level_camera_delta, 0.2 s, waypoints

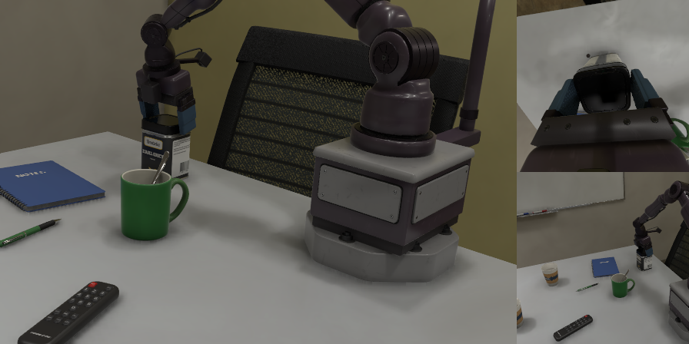R -146 365 1411, 14 97 21, 82 1 -57, 81. Camera 479, 2 31 95, 100 -7 0

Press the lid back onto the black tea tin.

R500501500500500500513
